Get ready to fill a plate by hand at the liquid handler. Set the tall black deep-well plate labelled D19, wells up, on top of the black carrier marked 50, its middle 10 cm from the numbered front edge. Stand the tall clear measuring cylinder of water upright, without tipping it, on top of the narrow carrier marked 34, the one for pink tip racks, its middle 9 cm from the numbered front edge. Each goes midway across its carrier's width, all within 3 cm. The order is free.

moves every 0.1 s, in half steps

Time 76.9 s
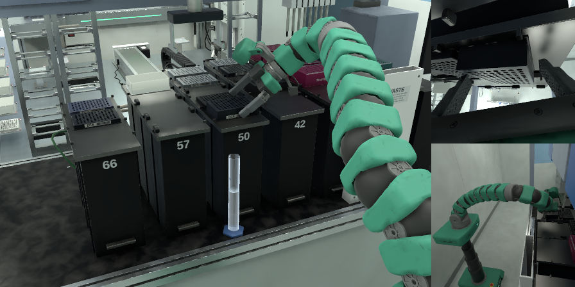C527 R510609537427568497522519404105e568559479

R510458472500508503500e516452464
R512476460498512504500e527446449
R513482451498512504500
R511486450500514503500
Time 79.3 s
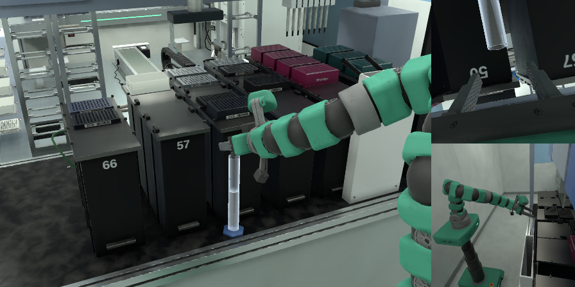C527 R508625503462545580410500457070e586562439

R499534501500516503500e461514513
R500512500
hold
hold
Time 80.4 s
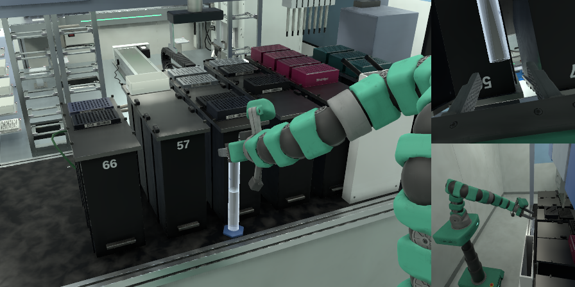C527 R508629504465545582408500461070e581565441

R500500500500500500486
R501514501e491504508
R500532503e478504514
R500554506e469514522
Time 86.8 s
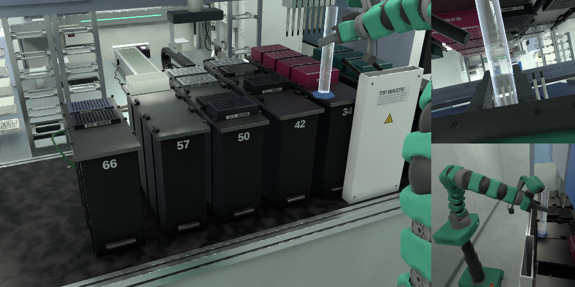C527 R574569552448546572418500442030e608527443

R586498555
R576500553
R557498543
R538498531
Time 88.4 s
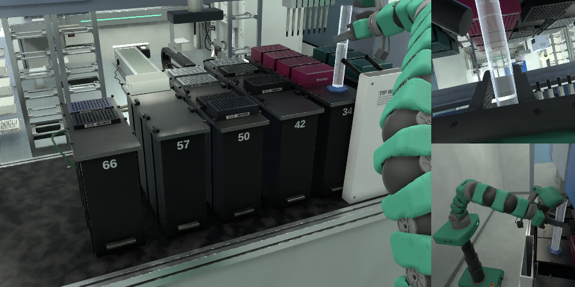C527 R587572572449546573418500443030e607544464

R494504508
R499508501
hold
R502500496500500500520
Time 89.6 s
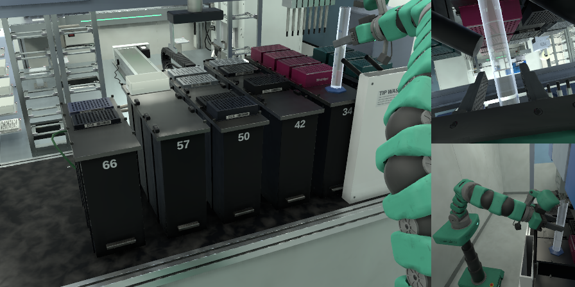C527 R590574568449545573418500443050e609543462

R539484441500500500540
R539482433499498499540
R540470424499498499540
R537466421499498499527
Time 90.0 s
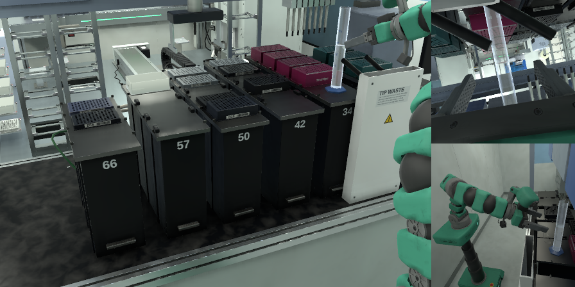C527 R598570554449545574418501443096e619535448

R534466427
R527470444
R518482460
R510488481
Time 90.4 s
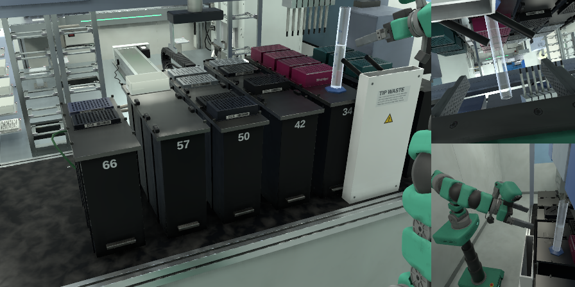C527 R602566543449545573418501442110e626530436

hold
hold
R503496500
hold
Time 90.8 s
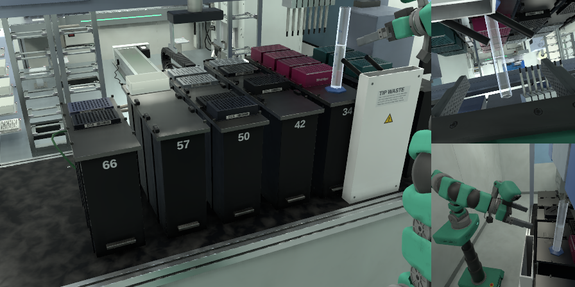C527 R602566543449546573418500442110e626529436

R501496499
hold
hold
hold
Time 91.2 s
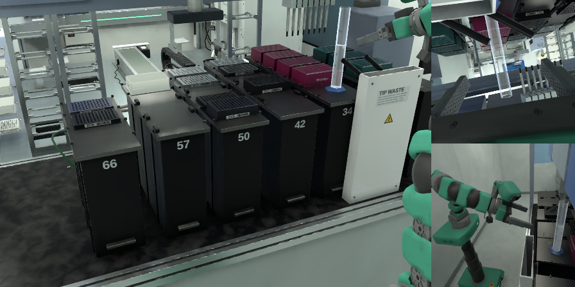C527 R602566543449546573418500442110e626529436

hold
hold
hold
hold
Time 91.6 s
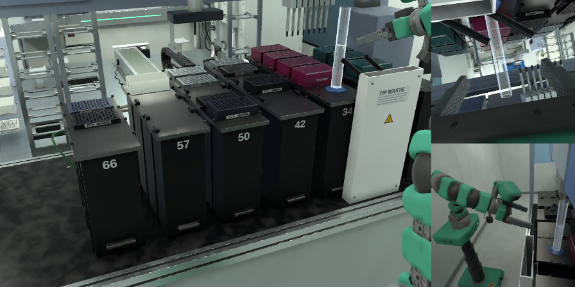C527 R603566543449546573418500442110e626529436

hold
hold
hold
hold
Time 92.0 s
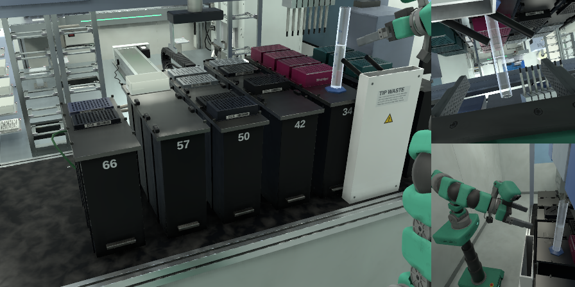C527 R602566543449546573418500442110e626529436

done
